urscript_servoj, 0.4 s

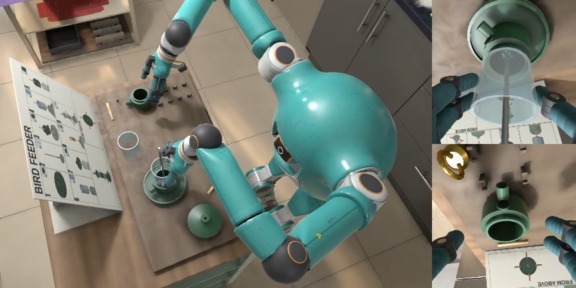R joints 120 108 -78 128 88 -75 -34, 485 -348 87, 46 -4 -89, 10 99 1, 86, tips 0 -52 146, 12 51 147, -12 51 147. L joints 133 49 -77 103 -90 77 148, 527 -37 123, 40 -23 -89, 48 88 -1, 56, tips 0 39 145, 12 -34 147, -12 -34 147. Torso joints 380. Base. Camera 597 357 1019, -23 -41 -88, -93 37 7
servoj([2.0901, 1.8866, -1.3588, 2.2296, 1.5446, -1.3050, -0.5964]) # right
rq_move(81) # right
set_thumb([0.000, -0.052, 0.146]) # right
set_index([0.012, 0.051, 0.147]) # right
set_middle([-0.012, 0.051, 0.147]) # right
servoj([2.3289, 0.8490, -1.3397, 1.7965, -1.5753, 1.3371, 2.5839]) # left
rq_move(142) # left
set_thumb([0.000, 0.039, 0.145]) # left
set_index([0.012, -0.034, 0.147]) # left
set_middle([-0.012, -0.034, 0.147]) # left
set_torso([0.380])
set_base([0.000, 0.000, 0.0000])

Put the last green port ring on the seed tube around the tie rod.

servoj([1.9993, 1.8348, -1.4048, 2.1983, 1.4379, -1.1994, -0.5758]) # right
rq_move(80) # right
set_index([0.012, 0.051, 0.146]) # right
set_middle([-0.012, 0.051, 0.146]) # right
servoj([2.3032, 0.8496, -1.3519, 1.8176, -1.6054, 1.3167, 2.6000]) # left
rq_move(172) # left
set_thumb([0.000, 0.028, 0.144]) # left
set_index([0.012, -0.024, 0.145]) # left
set_middle([-0.012, -0.025, 0.146]) # left
set_base([0.000, 0.000, -0.0001])
